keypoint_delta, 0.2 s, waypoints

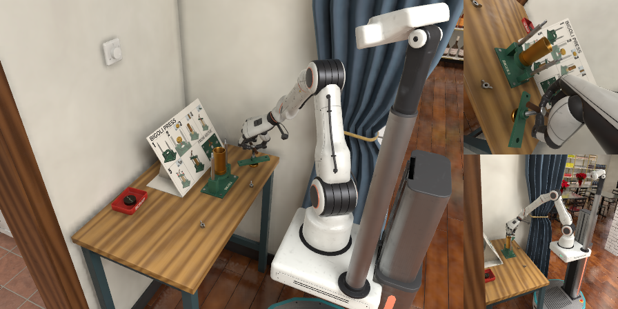R 101 925 1439, 1 94 35, -100 0 2, 3, tips 25 49 154, 27 85 157, 9 62 92, -14 58 82, -31 58 74. Base. Camera 1889, 0 55 83, 100 0 0

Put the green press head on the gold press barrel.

R500485500495499499504499499t501518492i502481490m500501498r500502499l500500499 B500500500
